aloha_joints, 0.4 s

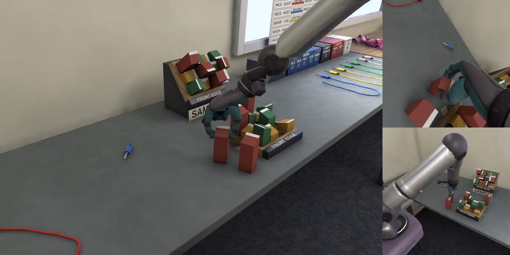R joints 33 58 38 98 -38 6 -15, 596 43 88, 0 0 -100, 82 57 0, 37, tips 15 21 124, 23 73 125, 6 73 125, -10 40 66, -22 39 59. Torso joints 755. Base. Camera 96 614 502, 65 -60 -46, -67 -74 0
[0.569, 1.014, 0.667, 1.718, -0.655, 0.100, -0.265, 0.38, 0.015, 0.021, 0.124, 0.023, 0.073, 0.125, 0.006, 0.073, 0.125, -0.010, 0.040, 0.066, -0.022, 0.039, 0.059, 0.755, 0.000, 0.000, 0.000]

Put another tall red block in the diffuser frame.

[0.578, 1.005, 0.678, 1.721, -0.653, 0.111, -0.266, 0.20, 0.016, 0.038, 0.121, 0.023, 0.062, 0.123, 0.006, 0.063, 0.123, -0.010, 0.040, 0.060, -0.020, 0.040, 0.055, 0.755, 0.000, 0.000, 0.000]
